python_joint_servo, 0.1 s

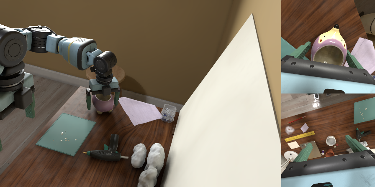R joints 132 6 -69 80 -84 114 -104, 498 5 299, 0 0 -100, 0 100 0, 110. L joints 88 67 -57 82 77 -90 -39, 522 516 24, 0 0 -100, 77 64 0, 110. Torso joints 329. Camera 848 -393 753, -15 82 -56, 96 27 13
right.servo_j([2.310, 0.110, -1.197, 1.388, -1.460, 1.984, -1.807])
right.gripper.move(0.110)
left.servo_j([1.544, 1.165, -0.991, 1.431, 1.346, -1.567, -0.677])
left.gripper.move(0.110)
torso.move(0.329)

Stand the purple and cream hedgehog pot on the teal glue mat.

left.gripper.move(0.070)
